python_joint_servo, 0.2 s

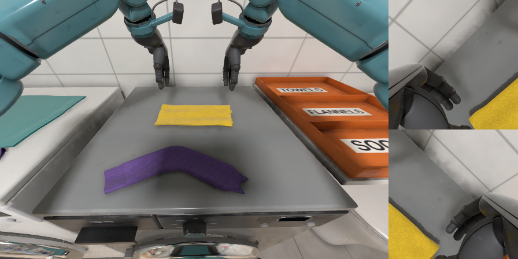R joints 132 21 -75 74 76 -97 51, 674 -109 113, -13 0 -99, 99 -1 -13, 36, tips 15 21 124, 22 72 125, 4 72 125. L joints 133 18 -76 70 77 -96 50, 682 97 114, -13 0 -99, -99 1 13, 36, tips 15 -21 124, 21 -72 126, 4 -73 125. Torso joints 57. Base. Head 0 40. Camera 282 0 261, 76 0 -65, 0 -100 0
right.servo_j([2.301, 0.362, -1.307, 1.290, 1.334, -1.699, 0.895])
right.gripper.move(0.036)
right.move_thumb(0.015, 0.021, 0.124)
right.move_index(0.022, 0.072, 0.125)
right.move_middle(0.004, 0.072, 0.125)
left.servo_j([2.313, 0.314, -1.327, 1.221, 1.338, -1.673, 0.864])
left.gripper.move(0.036)
left.move_thumb(0.015, -0.021, 0.124)
left.move_index(0.021, -0.072, 0.126)
left.move_middle(0.004, -0.073, 0.125)
torso.move(0.057)
base.move(0.000, 0.000, 0.000)
head.move(0.000, 0.701)

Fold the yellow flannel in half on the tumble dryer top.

right.servo_j([2.281, 0.308, -1.315, 1.152, 1.361, -1.715, 0.826])
left.servo_j([2.290, 0.253, -1.332, 1.077, 1.366, -1.688, 0.789])
left.gripper.move(0.037)
left.move_middle(0.005, -0.073, 0.125)
head.move(0.002, 0.701)
